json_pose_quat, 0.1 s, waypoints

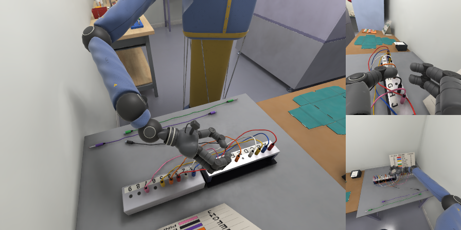R 867 63 180, -4 95 -31, 99 8 10, 26, tips 0 -25 159, 15 24 161, -15 24 160. Base. Camera 1154 -40 652, -66 -17 -73, -19 98 -5
{"arm": {"position": [0.867, 0.063, 0.180], "rotation": [0.403, -0.527, -0.614, -0.427], "gripper": 0.026, "thumb": [0.000, -0.025, 0.159], "index": [0.015, 0.024, 0.161], "middle": [-0.015, 0.024, 0.160]}, "base": [0.000, 0.000, 0.000]}

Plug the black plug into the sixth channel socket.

{"arm": {"position": [0.866, 0.031, 0.193], "rotation": [0.404, -0.526, -0.613, -0.429], "thumb": [0.000, -0.025, 0.158], "index": [0.015, 0.024, 0.160], "middle": [-0.015, 0.023, 0.160]}}
